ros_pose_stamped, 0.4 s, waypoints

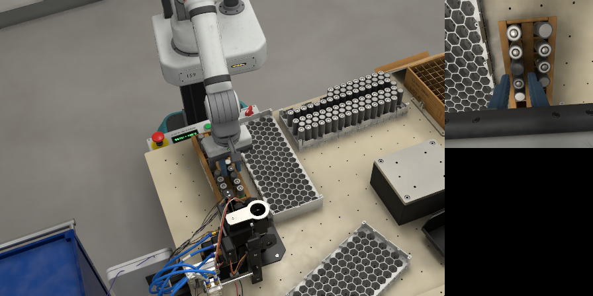R 635 -9 68, 0 0 -100, 14 -99 0, 26. Camera 1484 -107 1144, -65 6 -76, 21 97 -9
pose: {position: {x: 0.6346, y: -0.0094, z: 0.0680}, orientation: {x: -0.998, y: -0.070, z: 0.001, w: 0.000}}
gripper: {position: 0.0261}

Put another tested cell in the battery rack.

pose: {position: {x: 0.6345, y: -0.0097, z: 0.0682}, orientation: {x: -0.998, y: -0.070, z: 0.000, w: 0.001}}
gripper: {position: 0.0121}
